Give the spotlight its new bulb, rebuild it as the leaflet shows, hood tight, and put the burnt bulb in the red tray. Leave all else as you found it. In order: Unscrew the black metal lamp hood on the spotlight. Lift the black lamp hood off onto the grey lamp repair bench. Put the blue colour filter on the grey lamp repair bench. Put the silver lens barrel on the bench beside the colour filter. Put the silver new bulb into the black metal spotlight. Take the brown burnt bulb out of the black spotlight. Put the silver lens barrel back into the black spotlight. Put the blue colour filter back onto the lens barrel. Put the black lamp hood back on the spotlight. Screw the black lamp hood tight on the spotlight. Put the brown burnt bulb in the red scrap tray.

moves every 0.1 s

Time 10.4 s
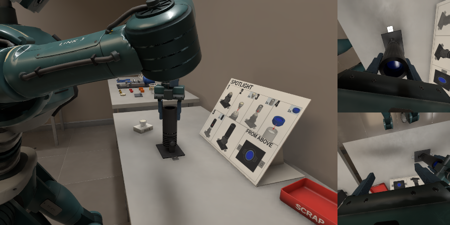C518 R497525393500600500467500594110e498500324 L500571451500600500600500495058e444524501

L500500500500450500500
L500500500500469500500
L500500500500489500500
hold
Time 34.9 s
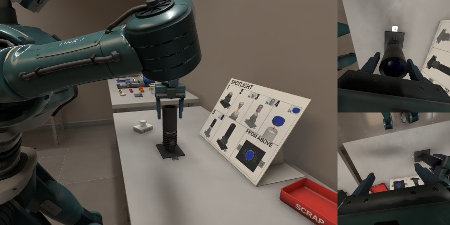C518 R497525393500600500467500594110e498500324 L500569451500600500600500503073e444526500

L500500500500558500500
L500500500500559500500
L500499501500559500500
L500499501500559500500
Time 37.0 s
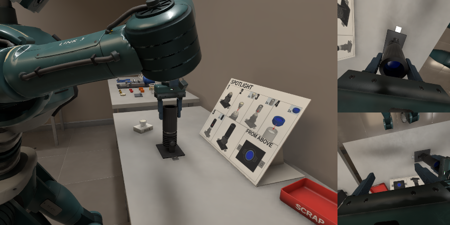C518 R497525393500600500467500594110e498500324 L500569451500600500406500467059e444521501

L500500500500500500493
L500500500500500500493
hold
L500500500500500500493
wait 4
L500500500500493500500
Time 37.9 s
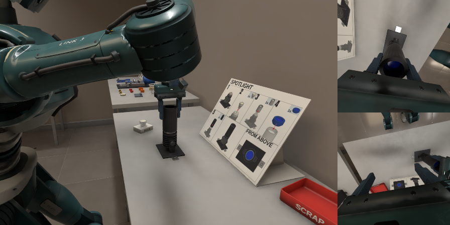C518 R497525393500600500467500594110e498500324 L500569451500600500406500466058e444521501

L500500500500472500500
L500499500500453500500
L500499500500446500500
L500499500500445500500
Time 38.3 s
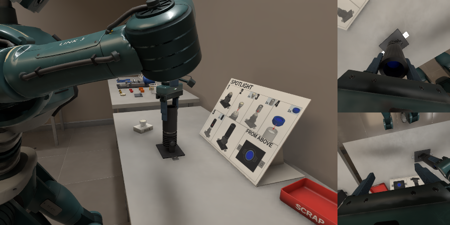C518 R497525393500600500467500594110e498500324 L500569451500600501449500414058e444522501

L500499500500445500500
L500499500500445500500
L500499500500445500500
L500499500500445500500
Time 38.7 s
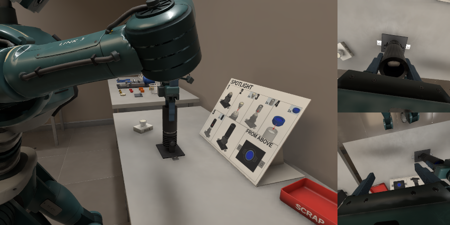C518 R497525393500600500467500594110e498500324 L500569451500600500529500404058e444524501

L500499500500445500500
L500499500500445500500
L500499500500445500500
L500499500500444500500
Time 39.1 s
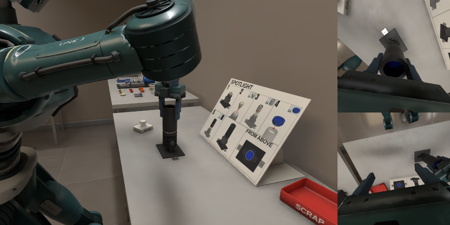C518 R497525393500600500467500594110e498500324 L500569451499600500591500458058e444525500

L500499500500444500500
L500499500500445500500
L500499500500452500500
L500499500500473500500
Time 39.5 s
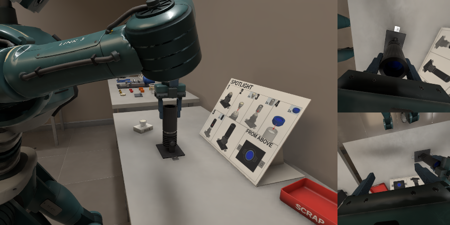C518 R497525393500600500467500594110e498500324 L500569451500600500595500530058e444527500

hold
L500499500500499500500
hold
hold
hold
L500498500
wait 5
L499497500
hold
L500500500
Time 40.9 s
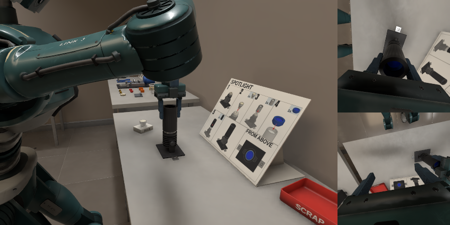C518 R497525393500600500467500594110e498500324 L500569451500600499595500533058e444527500

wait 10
L499500500
hold
hold
hold
L500500500
hold
hold
L500500500500500500515
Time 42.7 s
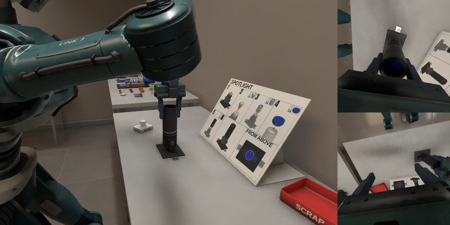C518 R497525393500600500467500594110e498500324 L500569451500600500595500533058e444527500

hold
hold
hold
hold
hold
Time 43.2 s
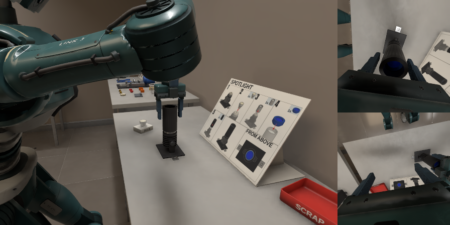C518 R497525393500600500467500594110e498500324 L500569451500600500595500533073e444527500

L500500500500506500500
L500500500500527500500
L500500500500548500500
L500500500500557500500
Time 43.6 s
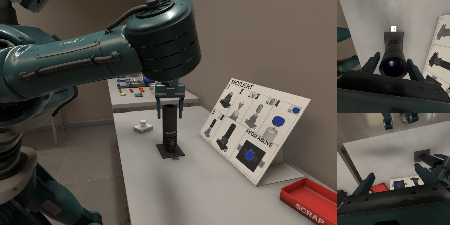C518 R497525393500600500467500594110e498500324 L500569451500600500600500494073e444526500

L500500500500559500500
L500500500500560500500
L500500500500560500500
L500500501500559500500
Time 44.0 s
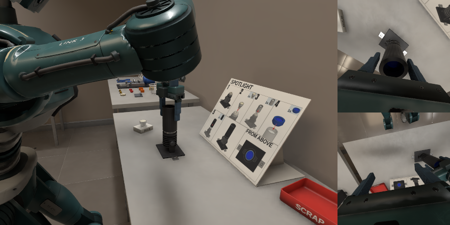C518 R497525393500600500467500594110e498500324 L500569451499600500557501418073e444524500

L500499501500559500500
L500499500500559500500
L500500499500559500500
L500500500500559500500
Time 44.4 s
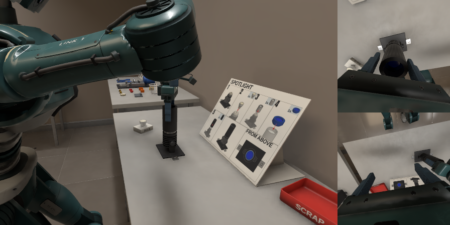C518 R497525393500600500467500594110e498500324 L500569451500600501472501404073e444523501

L500500500500559500500
L500500500500559500500
L500500500500553500500
L500500500500532500500
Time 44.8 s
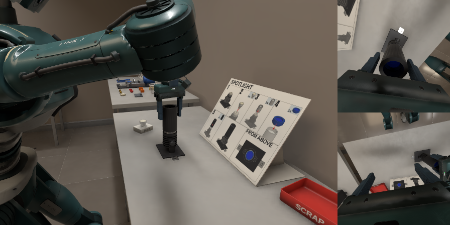C518 R497525393500600500467500594110e498500324 L500569451500600501409501458073e444521501

hold
hold
hold
hold
L500500501500500500493
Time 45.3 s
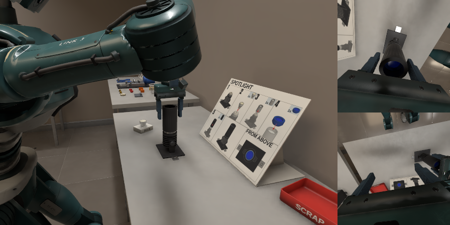C518 R497525393500600500467500594110e498500324 L500569451500600501406501467073e444521501

hold
hold
L500500500500500500493
hold
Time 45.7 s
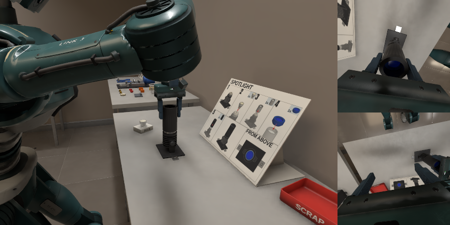C518 R497525393500600500467500594110e498500324 L500569451500600501406501467059e444521501

L500500500500500500493
hold
L500500500500500500493
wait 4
L500500500500496500500
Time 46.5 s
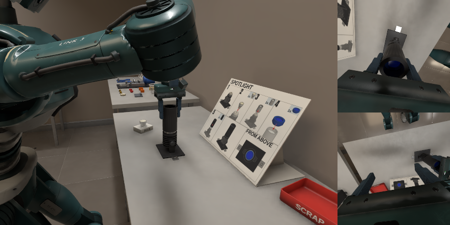C518 R497525393500600500467500594110e498500324 L500569451500600501406501467058e444521501

L500500500500481500500
L500500500500465500500
L500500499500459500500
L500500499500458500500
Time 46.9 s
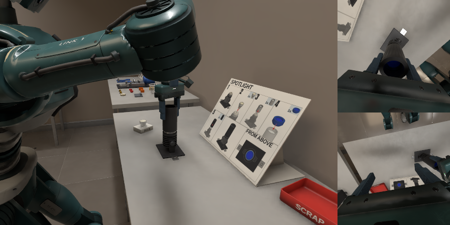C518 R497525393500600500467500594110e498500324 L500569451500600501428501430058e444522501

L500500500500469500500
L500500500500486500500
hold
hold
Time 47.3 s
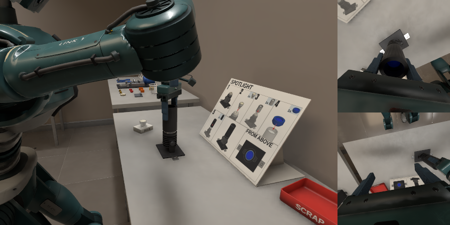C518 R497525393500600500467500594110e498500324 L500569451500600501451501413058e444522501

L500499500
L500498500
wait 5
L500499500500500500515
hold
L500499500
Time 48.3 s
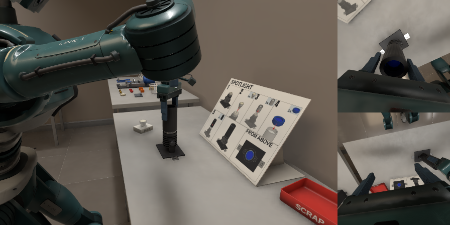C518 R497525393500600500467500594110e498500324 L500568451500600501451501413073e444522501

hold
hold
hold
L500500500500500500493
hold
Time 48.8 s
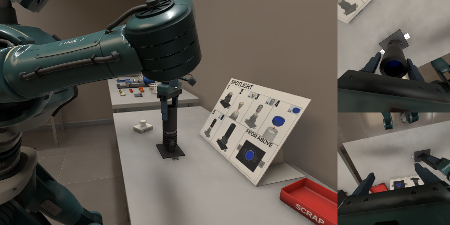C518 R497525393500600500467500594110e498500324 L500568451500600501451501413066e444522501

L500500500500500500493
L500500500500500500493
L500500500500500500493
L500500500500500500493
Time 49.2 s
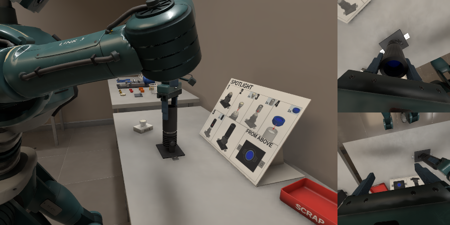C518 R497525393500600500467500594110e498500324 L500568451500600501451501413058e444522501

hold
L500500500500500500493
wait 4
L500500500500495500500
L500500500500487500500
L500500500500481500500
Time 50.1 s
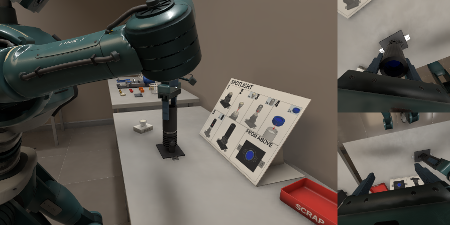C518 R497525393500600500467500594110e498500324 L500568451500600501462501407058e444522501

L500500500500480500500
L500500500500480500500
L500500500500480500500
L500500500500480500500
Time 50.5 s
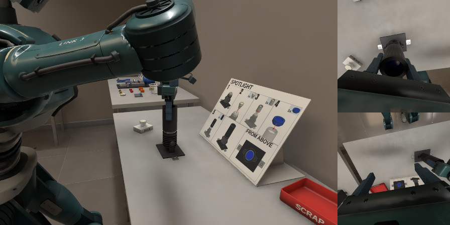C518 R497525393500600500467500594110e498500324 L500568451499600501492501400058e444523501

L500500500500480500500
L500500500500479500500
L500500500500480500500
L500500500500480500500
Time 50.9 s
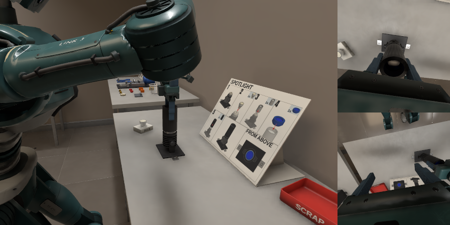C518 R497525393500600500467500594110e498500324 L500568451499600500523501403058e444523500

L500500501500480500500
L500500501500480500500
L500500500501481500500
L500500500501488500500
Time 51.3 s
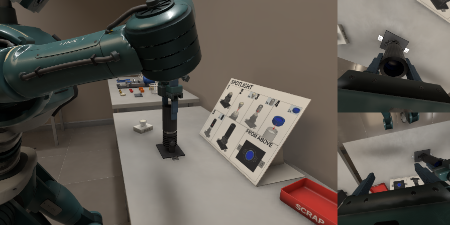C518 R497525393500600500467500594110e498500324 L499568451499600501550501413058e444524500

hold
hold
L500500500500497500500
L500500500500480500500
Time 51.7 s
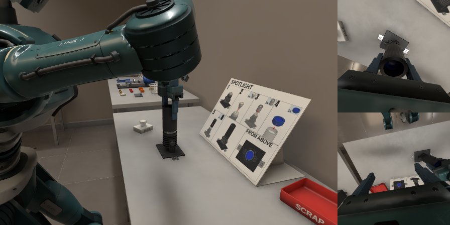C518 R497525393500600500467500594110e498500324 L500568451499600500556501417058e444524500

L500500500500461499500
L500500500501453499500
L500500500500451500500
L501500501500451500500
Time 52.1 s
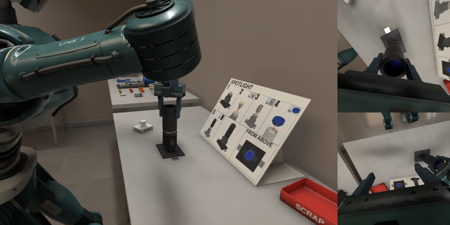C518 R497525393500600500467500594110e498500324 L500568451500600500596500474058e444525500

L501500501500451500500
L500500500501451500500
L500500500501462500500
L500500500500482500500
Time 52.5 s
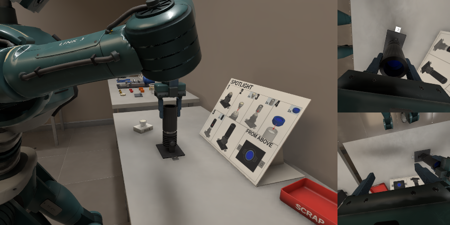C518 R497525393500600500467500594110e498500324 L500568451499600500594500534058e444527500

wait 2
L500499500500500500500
hold
L500498500
hold
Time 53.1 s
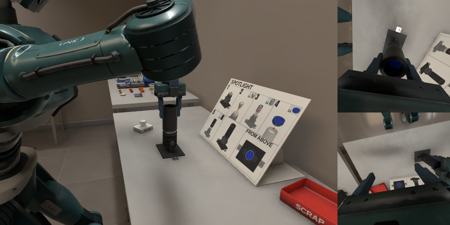C518 R497525393500600500467500594110e498500324 L500568451499600500594501535058e444527500

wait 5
L500499500
hold
hold
L499499500
L500498500
L500498500
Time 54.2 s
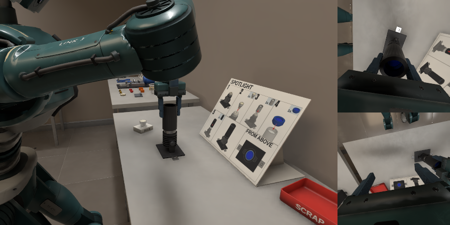C518 R497525393500600500467500594110e498500324 L500567451499600500594501535058e444526500

hold
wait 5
L500500500
L500501500
L500502500
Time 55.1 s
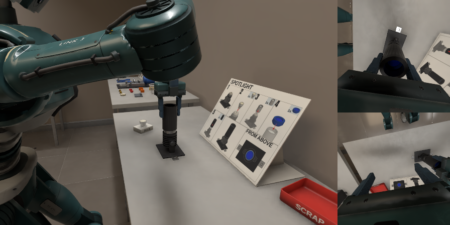C518 R497525393500600500467500594110e498500324 L500568451499600500594501535058e444527500

hold
L500501500
L500501500
L500501500
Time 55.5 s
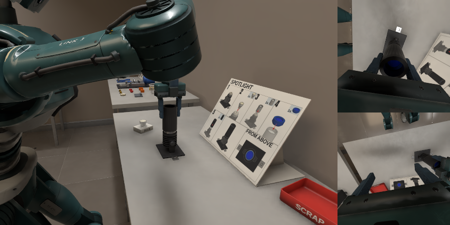C518 R497525393500600500467500594110e498500324 L500568451499600500594501535058e444527500

hold
hold
L500500500500500500515
hold
hold
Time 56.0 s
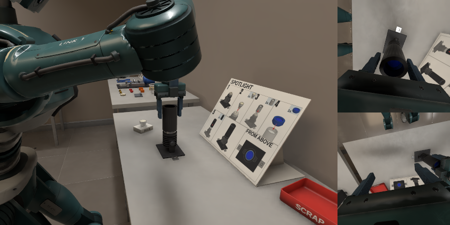C518 R497525393500600500467500594110e498500324 L500568451499600500594501535073e444527500

hold
hold
hold
L500500500500511500500
L500500500500535500500
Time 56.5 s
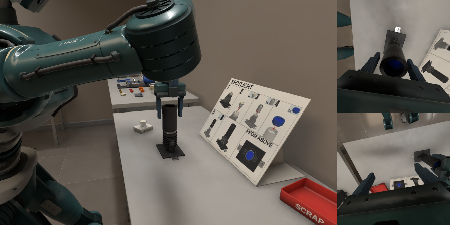C518 R497525393500600500467500594110e498500324 L500568451499600500598501522073e444527500

L500500500500552500500
L500500500500558501500
L500500500500559501500
L500499500500559500500
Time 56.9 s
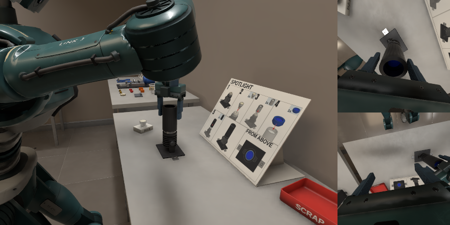C518 R497525393500600500467500594110e498500324 L500568451499600501579501439073e445525500

L500500501500559500500
L500500501500560500500
L500500500500560501500
L500500500500559501500
